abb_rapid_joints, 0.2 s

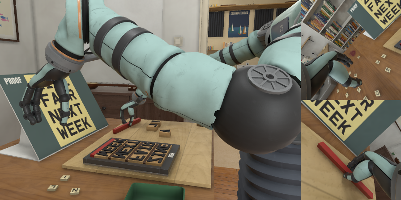R joints 64 41 -65 70 56 -65 81, 646 -208 32, 0 0 -100, 99 -15 0, 9, tips 13 27 105, 18 48 106, 3 49 105. L joints 39 55 -8 98 78 -98 53, 570 363 201, 0 0 -100, -100 0 0, 48, tips 13 -9 105, 18 -70 105, 4 -70 105. Torso joints 236. Base. Camera 261 720 313, 28 -94 -17, -96 -29 0
T_ROB_R: MoveAbsJ [63.8,41.3,-64.9,70.4,55.7,-65.4,80.6], vmax, fine, tool0;
T_ROB_R: g_MoveTo 9.4;
T_ROB_R: Set_thumb [12.9,26.6,104.5];
T_ROB_R: Set_index [18.3,48.2,105.8];
T_ROB_R: Set_middle [3.3,48.9,104.8];
T_ROB_L: MoveAbsJ [39.2,55.4,-8.4,98.1,78.4,-98.4,52.6], vmax, fine, tool0;
T_ROB_L: g_MoveTo 48.5;
T_ROB_L: Set_thumb [12.7,-8.8,104.6];
T_ROB_L: Set_index [18.1,-69.9,105.4];
T_ROB_L: Set_middle [3.5,-69.9,105.2];
Set_torso [235.8];
Set_base [0.0,0.0,0.0];

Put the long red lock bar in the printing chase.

T_ROB_R: MoveAbsJ [64.0,41.5,-64.7,70.8,56.1,-65.8,80.6], vmax, fine, tool0;
T_ROB_R: g_MoveTo 0.0;
T_ROB_R: Set_thumb [13.7,40.5,99.9];
T_ROB_R: Set_index [17.5,38.1,101.8];
T_ROB_R: Set_middle [3.4,45.4,103.2];
T_ROB_L: g_MoveTo 49.0;
T_ROB_L: Set_thumb [12.8,-8.5,104.6];
T_ROB_L: Set_index [18.1,-69.2,105.4];
T_ROB_L: Set_middle [3.6,-70.1,105.2];
Set_base [0.1,0.0,0.0];
